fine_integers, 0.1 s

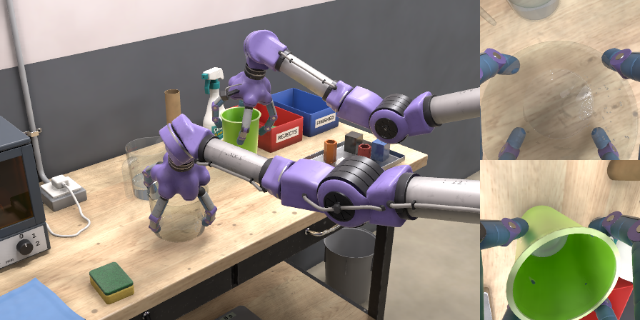R 800 -481 1031, 28 -13 -95, 33 -92 22, 106, tips 0 -65 178, 61 -1 178, 0 60 178, -62 -1 178. L 833 -104 974, 29 -41 -86, -25 -90 35, 146, tips 0 80 178, 74 -5 178, 2 -86 179, -83 -2 179. Camera 260 1030 1709, 30 -84 -44, -94 -33 -1
80039,-48067,103098,28864,5334,3808,10569,0,-6496,17850,6112,-138,17820,39,6033,17811,-6232,-102,17849,83265,-10415,97404,26865,-2696,4780,14645,0,7989,17800,7371,-493,17839,163,-8616,17857,-8324,-184,17891

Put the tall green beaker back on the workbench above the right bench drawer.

80031,-48052,103184,28860,5332,3832,9088,0,-4189,17329,3009,-506,16924,-11,2992,17005,-3038,2,16992,83285,-10417,97405,26843,-2702,4833,13144,0,5974,17782,4286,-37,17401,-851,-4211,17356,-4125,-1161,17291
